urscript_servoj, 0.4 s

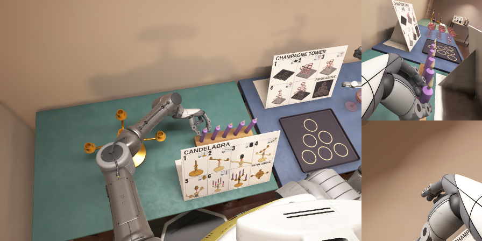R joints -17 37 80 117 -84 62 -138, 316 -593 558, 86 51 -11, 51 -80 30, 104, tips 9 -10 133, 25 112 135, 7 113 135, -11 113 131. L joints 69 9 -76 63 130 -57 -21, 483 -203 139, -74 -13 -66, -17 99 0, 22, tips 15 -30 134, 25 -69 135, 7 -67 136, -11 -44 71. Torso joints 858. Base. Camera 185 171 1123, 36 -28 -89, -50 -86 7
servoj([-0.2998, 0.6380, 1.3891, 2.0369, -1.4589, 1.0766, -2.4010]) # right
rq_move(0) # right
set_thumb([0.009, -0.010, 0.133]) # right
set_index([0.025, 0.112, 0.135]) # right
set_middle([0.007, 0.113, 0.135]) # right
set_ring([-0.011, 0.113, 0.131]) # right
servoj([1.1998, 0.1658, -1.3243, 1.1004, 2.2668, -0.9995, -0.3657]) # left
rq_move(202) # left
set_thumb([0.015, -0.030, 0.134]) # left
set_index([0.025, -0.069, 0.135]) # left
set_middle([0.007, -0.067, 0.136]) # left
set_ring([-0.011, -0.044, 0.071]) # left
set_torso([0.858])
set_base([0.000, 0.000, 0.0000])

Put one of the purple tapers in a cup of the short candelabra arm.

rq_move(248) # left
set_thumb([0.015, -0.031, 0.134]) # left
set_index([0.025, -0.061, 0.135]) # left
set_middle([0.007, -0.066, 0.136]) # left
set_base([0.000, 0.000, -0.0001])
